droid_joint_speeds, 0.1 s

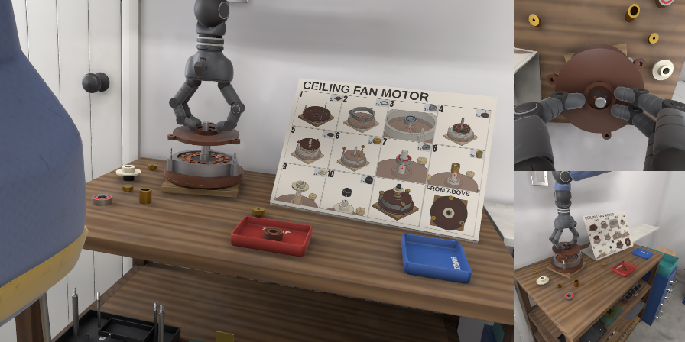R joints 108 14 -117 84 -69 20 68, 857 -7 137, 0 0 -100, -3 100 0, 42, tips 0 -34 159, 15 32 161, -15 30 161. Torso joints 683. Base. Camera -189 -428 350, 93 26 -26, 29 -96 7

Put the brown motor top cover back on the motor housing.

[0.01, -0.01, -0.07, 0.02, 0.08, 0.01, 0.03, 0.82, 0.000, 0.000, 0.000, 0.000, 0.000, 0.000, 0.000, 0.000, 0.000, 0.002, 0.000, 0.000, 0.00]
